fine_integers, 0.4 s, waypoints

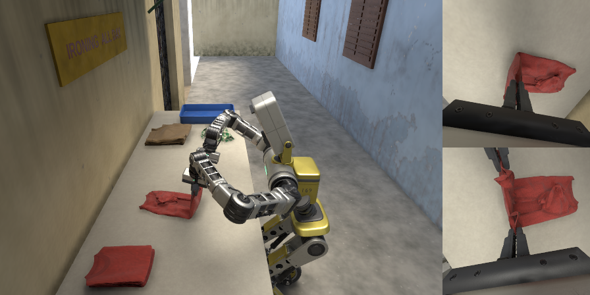R 412 -12 151, 23 22 -95, 97 -16 20, 4. L 440 126 141, 14 -25 -96, 97 -17 19, 4. Base. Camera 286 1227 923, 3 -89 -45, -100 -3 -1
41229,-1152,15117,-23287,-20244,-5065,426,43966,12614,14079,22014,18115,-723,441,0,0,0

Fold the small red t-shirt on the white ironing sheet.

46629,-2059,17916,-23323,-20319,-5193,585,49009,11798,16740,21882,18140,-590,0,-15,1,0
